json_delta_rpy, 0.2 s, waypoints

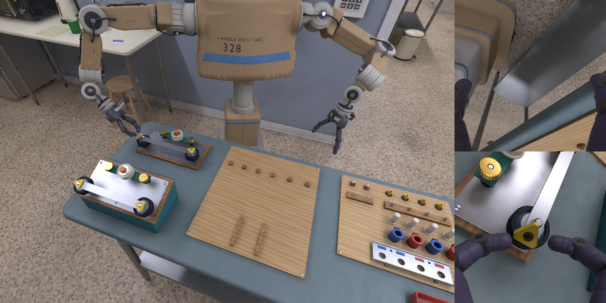R 276 -470 961, 29 66 -69, 92 1 40, 35, tips 0 -26 130, 0 25 131. L 292 340 916, 9 -24 -97, 94 34 0, 126, tips 0 75 146, 0 -74 147. Base. Camera 1078 -120 1653, -70 3 -71, 4 100 0

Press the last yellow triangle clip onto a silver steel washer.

{"right": {"position": {"x": -0.7, "y": -1.7, "z": -4.6}, "rotation": {"roll": 1.6, "pitch": 0.5, "yaw": -2.0}, "thumb": {"thumb_x": 0.0, "thumb_y": 0.1, "thumb_z": -0.2}, "index": {"index_x": 0.0, "index_y": 0.1, "index_z": -0.1}}, "left": {"position": {"x": 0.4, "y": 0.2, "z": -0.2}}}
